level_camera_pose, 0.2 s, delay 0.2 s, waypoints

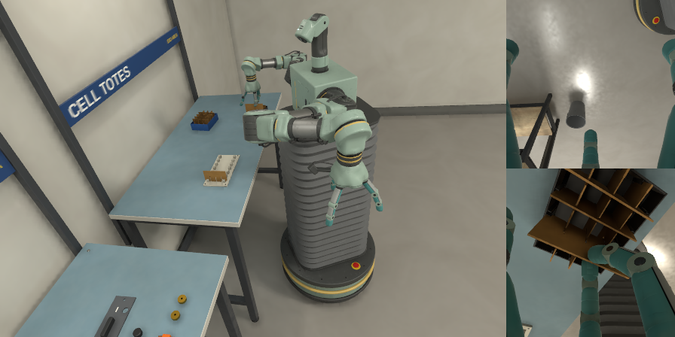R -107 833 1767, -1 100 -2, 96 0 -27, 51, tips 0 -87 145, 6 2 144, -7 3 144. L 170 632 640, 0 100 0, -24 0 97, 142, tips 0 82 147, 71 -41 147, -71 -41 147. Base. Camera 934, -8 59 80, 99 14 0
R473708692499600498596500473051t500500500i500500500m500500500 L543658410500600500476500597142t500500500i500500500m500500500 B500500500

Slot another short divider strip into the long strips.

R473713692500600499596500473051i487499494m513499494 B500501500
